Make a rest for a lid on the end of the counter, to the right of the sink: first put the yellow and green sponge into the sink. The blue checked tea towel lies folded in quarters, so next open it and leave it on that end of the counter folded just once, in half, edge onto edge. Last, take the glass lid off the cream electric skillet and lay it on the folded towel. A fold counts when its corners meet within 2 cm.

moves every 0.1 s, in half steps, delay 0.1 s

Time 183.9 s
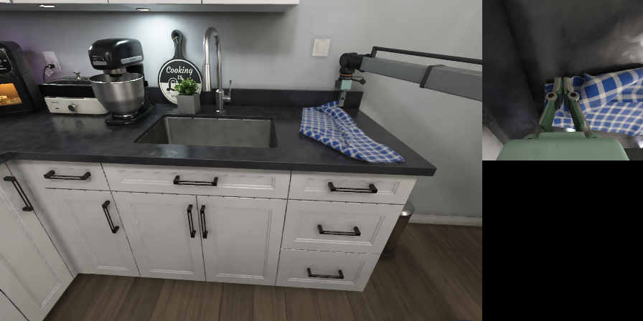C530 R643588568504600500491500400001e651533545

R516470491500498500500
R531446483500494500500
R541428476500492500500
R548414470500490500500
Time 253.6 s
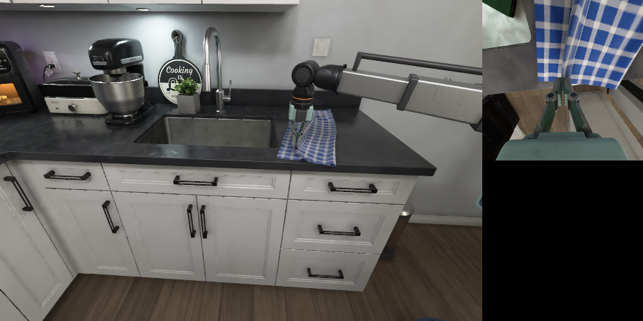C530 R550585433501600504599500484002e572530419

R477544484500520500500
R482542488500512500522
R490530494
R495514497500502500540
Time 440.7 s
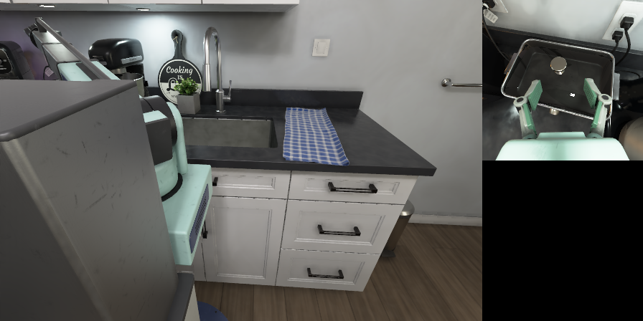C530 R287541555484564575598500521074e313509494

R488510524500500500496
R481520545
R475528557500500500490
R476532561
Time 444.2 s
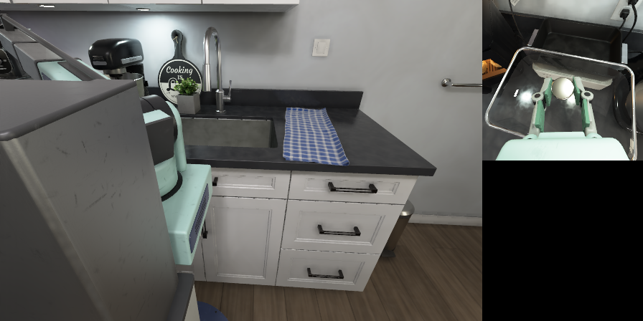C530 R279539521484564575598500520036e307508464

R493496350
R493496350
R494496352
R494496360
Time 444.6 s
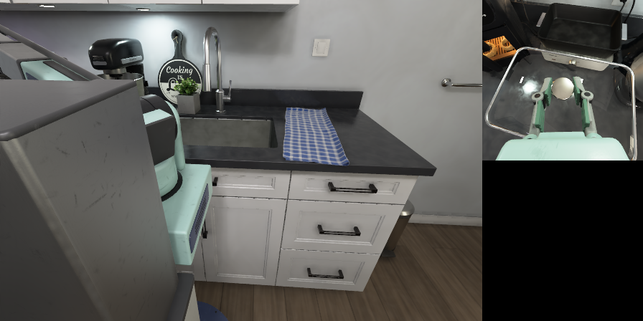C530 R277539497484564575598500520036e307508441

R495496385
R496496414
R498498449
R499498475
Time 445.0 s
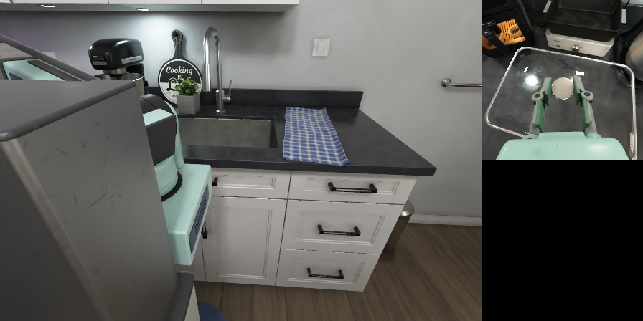C530 R276539477484564575598500521036e307508423

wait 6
R499496498
hold
hold
B500498500
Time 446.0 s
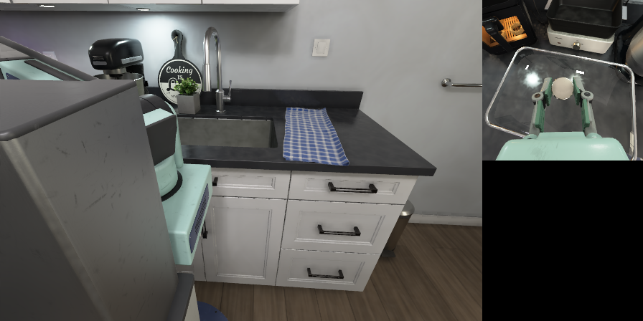C530 R276539474484564575598500521036e307508421

B500494500
B500488500
B500481500
B500474500
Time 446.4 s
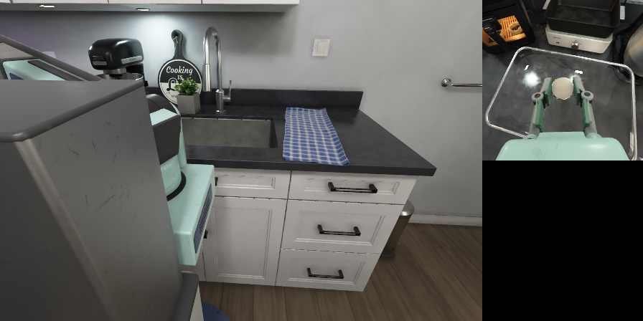C530 R279539474484564575598500521036e309508421

B500467500
B500461500
B500455500
B500450500
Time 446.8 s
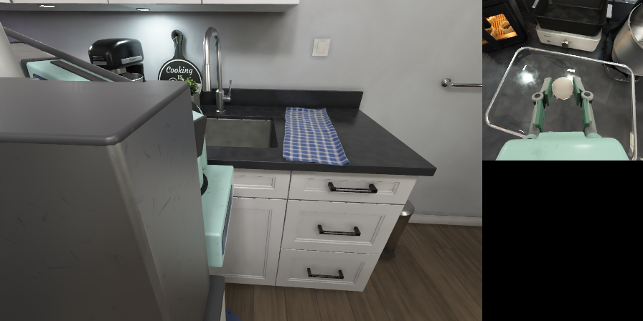C530 R293539473484564575598500521036e322508420

B500445500
B501440500
B501436500
B500432500
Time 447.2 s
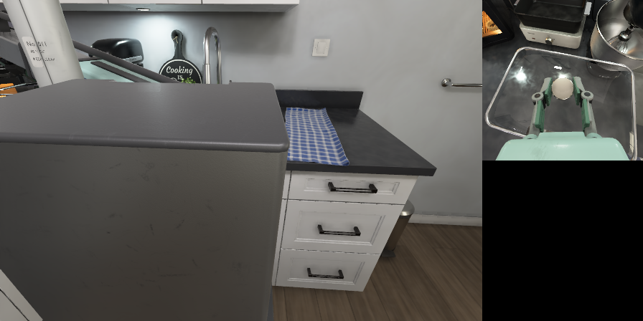C530 R316539472484564575598500521036e344508419

B500429500
B500426500
B500425500
B501423500
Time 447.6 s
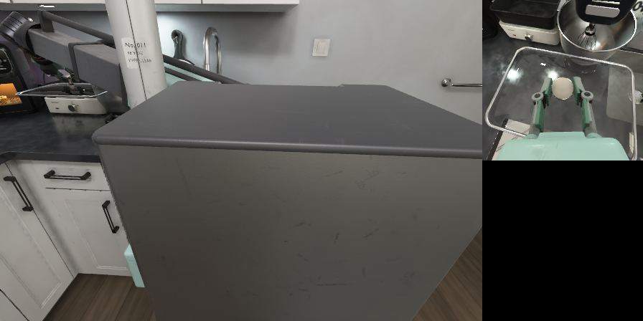C530 R345539470484564575598500521036e372508417

B501422500
B500422500
B500423501
B500424501
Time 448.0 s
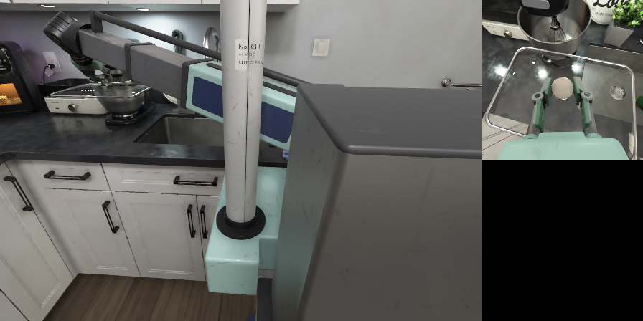C530 R377539468484564575598500521036e404508415

B500425500
B501427500
B501430500
B500433500
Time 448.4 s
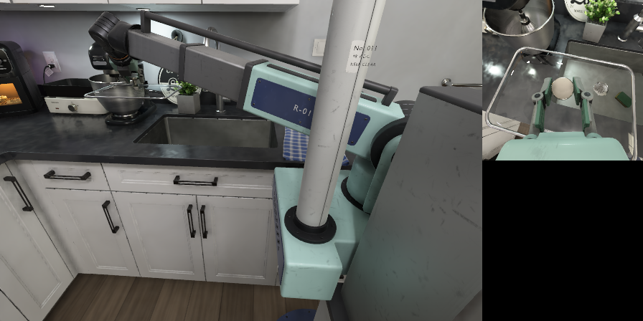C530 R407539466484564575598500521036e435508413

B500437500
B500441500
B500446500
B500451500
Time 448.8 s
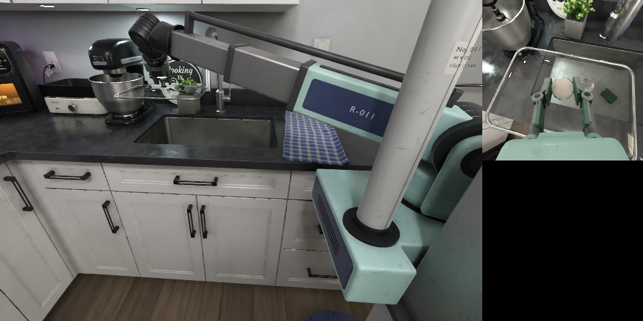C530 R433539464484564575598500521036e461508411

B500457500
B500463500
B500470500
B500476500
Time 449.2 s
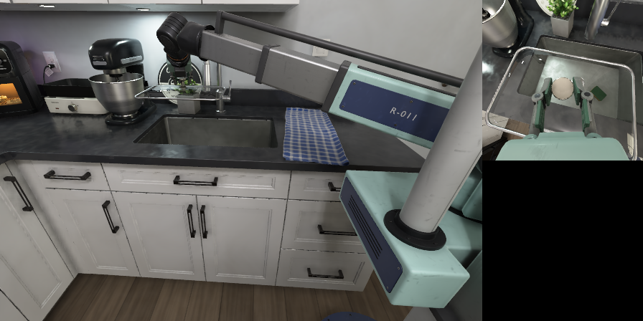C530 R450539463484564575598500521036e479508410

B500483500
B500489500
hold
hold
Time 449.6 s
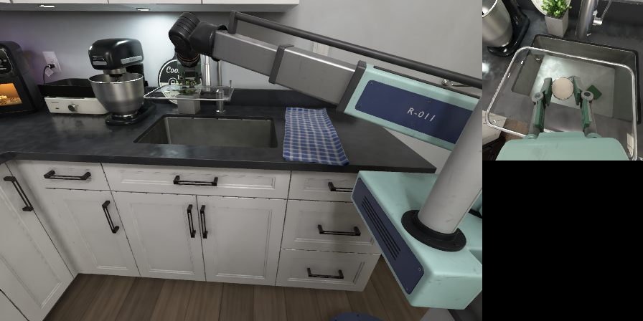C530 R456539463484564575598500521036e487508410

hold
hold
hold
R518502503500494500500
R536508509500488500500
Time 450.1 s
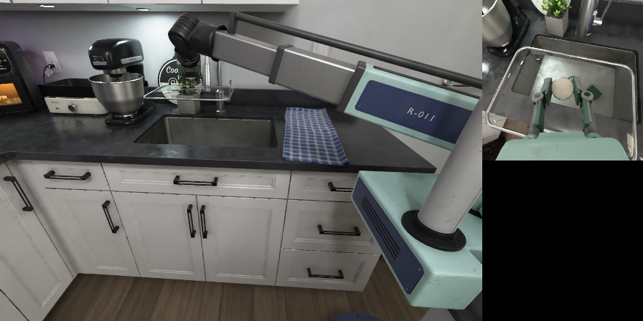C530 R456539463484564575598500521036e487508410

R569516518500478500500
R594524525500470500500
R617530531500462500500
R626532535500458500500
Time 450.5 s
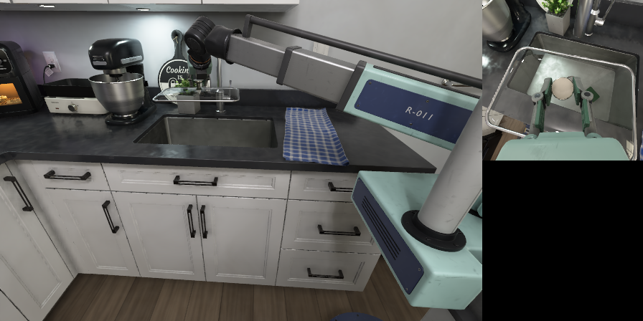C530 R464541465477565573595500531036e499510412

R631534536500458500500
R633534535502458499500
R633534535502458499500
R633534535502458499500
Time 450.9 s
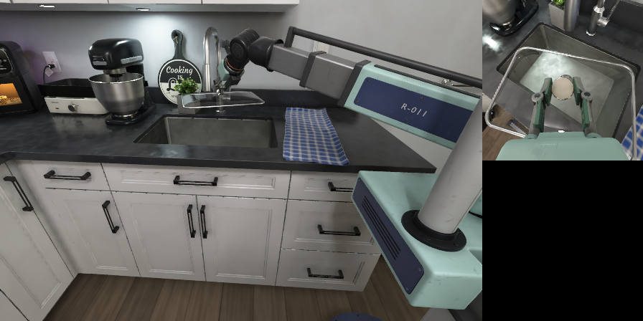C530 R485547471460565565585501553036e527516419

R633534535500458500500
R633534535500458500500
R632534533502458499500
R632534533502458499500
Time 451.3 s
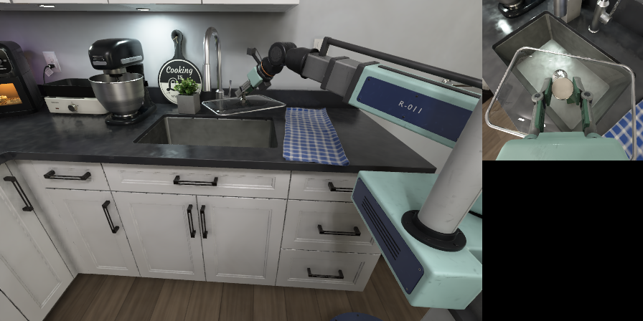C530 R506553477445565553570501572036e554521428

R632534533502458499500
R632534533502458499500
R633534535502456499500
R632536533500456500500
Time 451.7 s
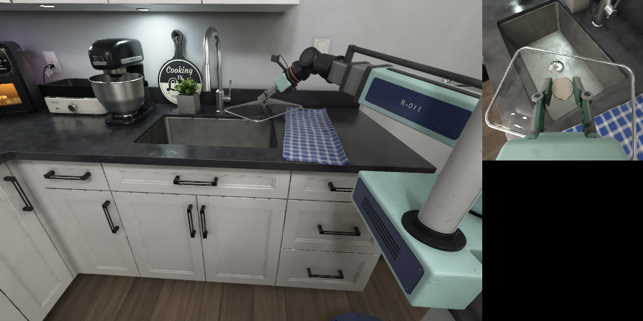C530 R528559482434564538550500586036e577527439

R633534535500456500500
R632536533500458500500
R634534535502458499500
R634536533502456499500
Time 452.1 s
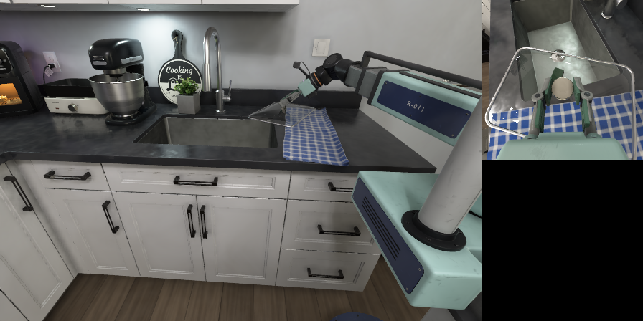C530 R549566488426564521528501596036e598532452

R632538533500456500500
R628542533499456498500
R606556528499466498500
R581570521499474498500
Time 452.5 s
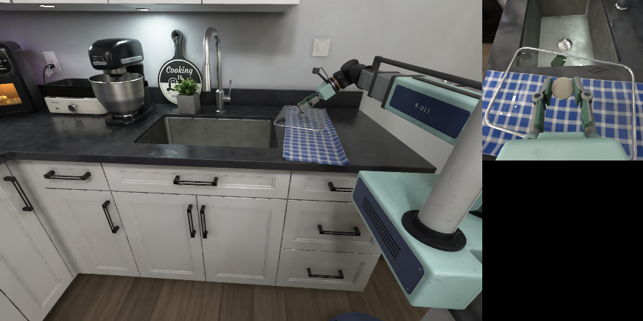C530 R571572493423564502503500600036e617537467

R547572512
R522564504
R508550500
R502536499
